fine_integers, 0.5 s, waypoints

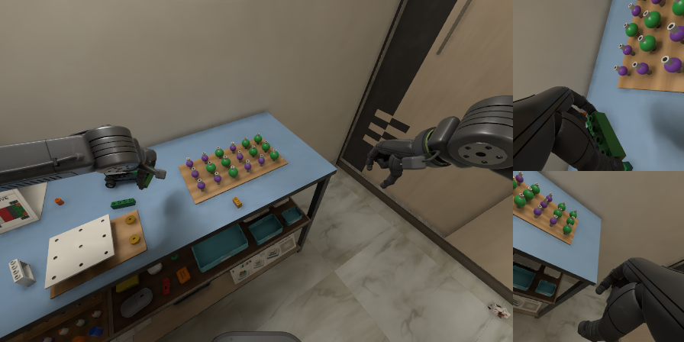R 432 -271 204, 0 -1 -100, 99 17 0, 26, tips 13 13 105, 13 66 105, 5 37 62, -8 33 56, -18 33 50. L 496 298 133, 0 34 -94, -100 0 1, 40, tips 13 -4 105, 13 -74 105, 5 -37 52, -8 -35 47, -18 -35 43. Base. Head 0 46. Camera 133 -1 526, 70 0 -72, 0 -100 0
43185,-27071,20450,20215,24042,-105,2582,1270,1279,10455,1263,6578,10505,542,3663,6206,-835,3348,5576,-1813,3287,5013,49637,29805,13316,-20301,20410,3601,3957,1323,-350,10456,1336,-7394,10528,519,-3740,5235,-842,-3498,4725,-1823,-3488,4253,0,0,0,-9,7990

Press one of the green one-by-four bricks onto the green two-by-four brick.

43233,-27045,20448,20224,24053,-120,2573,1270,1286,10456,1289,6495,10526,490,3660,6190,-840,3342,5520,-1794,3294,4961,59466,38968,9378,-21627,19142,3865,2437,1374,-2420,10267,1456,-5328,10327,517,-3742,5228,-852,-3514,4719,-1793,-3490,4239,-6,7,0,-16,7993
